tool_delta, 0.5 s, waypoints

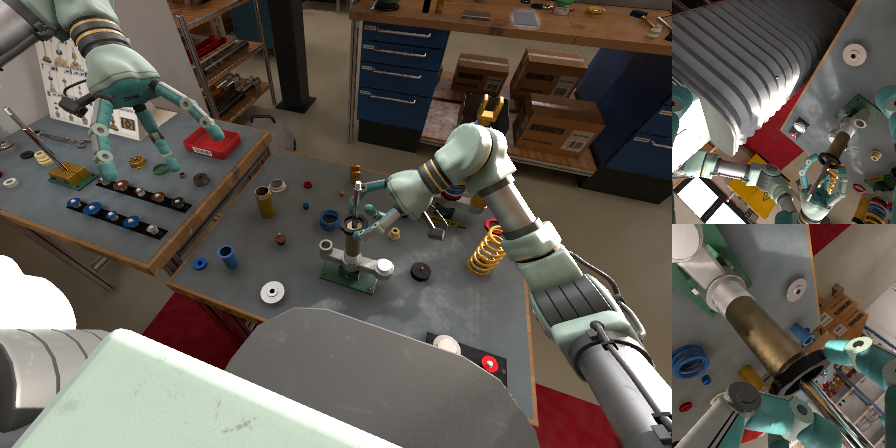R 55 441 355, -73 68 -10, -66 -73 -14, 54, tips 0 28 102, 35 22 146, -33 13 146. L -252 261 341, 41 74 -54, -45 68 59, 142, tips 0 82 147, 71 -41 147, -71 -41 147. Base. Head 19 51. Camera 1366, 0 78 63, 100 0 0

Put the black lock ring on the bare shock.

R501492509500500500486i491498498m507500499 L500500500500500500500 B500500500 E499500
